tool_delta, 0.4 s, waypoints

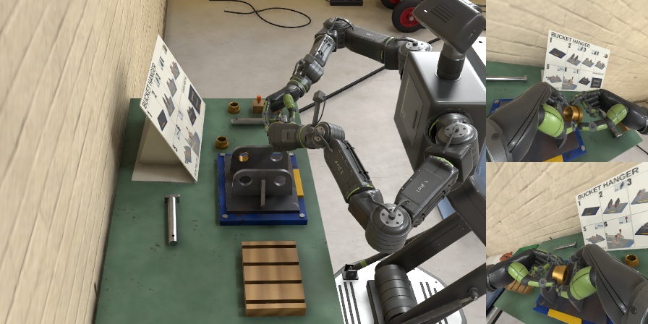R 138 1045 1522, 4 45 -89, -100 1 -4, 25, tips 15 20 125, 15 77 125, 7 44 74, -10 40 66, -21 39 60. L 136 1041 1493, -2 57 82, 100 -2 4, 17, tips 16 -25 124, 16 -68 125, 7 -45 63, -10 -43 56, -22 -42 51. Base. Camera 2072, 2 61 79, 100 -3 0

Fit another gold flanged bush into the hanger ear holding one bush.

R500500500500500500481t501517497i501486498m500500498r500500498l500500498 L500500500500500500485t503480495i502519494m500500500r500500500l500500500 B500500500
